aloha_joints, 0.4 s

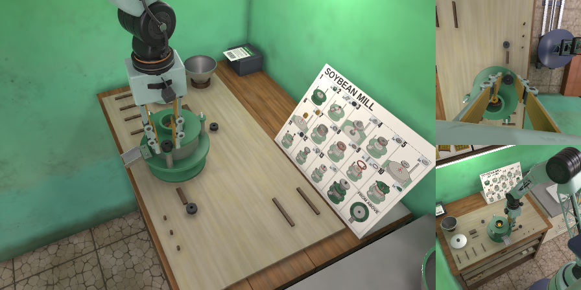R joints -16 31 123 0 26 112, 622 171 192, 0 0 -100, -99 11 0, 41. Torso joints 230. Base. Camera 463 -462 835, 31 62 -72, 90 -44 0
[-0.282, 0.535, 2.154, -0.004, 0.452, 1.963, 0.23, 0.230, 0.000, 0.000, 0.000]

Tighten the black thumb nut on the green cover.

[-0.281, 0.537, 2.154, -0.003, 0.449, 1.308, 0.23, 0.230, 0.000, 0.000, 0.000]
